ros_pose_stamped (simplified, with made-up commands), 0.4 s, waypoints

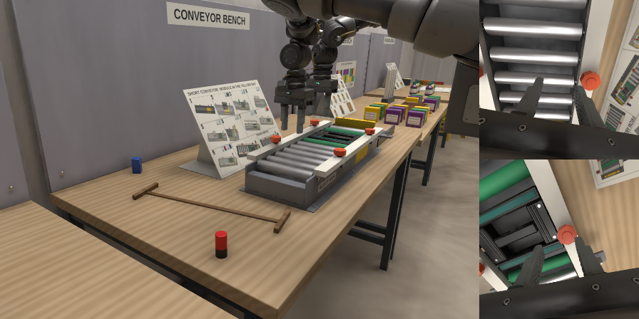R 612 -208 981, 0 0 -100, 100 -8 -1, 46. L 541 88 980, 0 0 -100, 100 -6 0, 46. Base. Camera 6 923 1214, 63 -70 -33, -74 -67 1
right_pose: {position: {x: 0.6123, y: -0.2078, z: 0.9808}, orientation: {x: -0.734, y: -0.679, z: 0.000, w: 0.003}}
right_gripper: {position: 0.0465}
left_pose: {position: {x: 0.5409, y: 0.0876, z: 0.9798}, orientation: {x: -0.727, y: -0.687, z: 0.001, w: 0.003}}
left_gripper: {position: 0.0465}
base: {forward: 0.0000, left: 0.0000, turn_left: 0.000}

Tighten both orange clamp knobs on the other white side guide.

right_pose: {position: {x: 0.6272, y: -0.2064, z: 0.9704}, orientation: {x: -0.618, y: -0.786, z: 0.001, w: 0.001}}
left_pose: {position: {x: 0.5725, y: 0.0904, z: 0.9796}, orientation: {x: -0.394, y: -0.919, z: -0.001, w: 0.001}}
base: {forward: 0.0001, left: 0.0000, turn_left: 0.000}
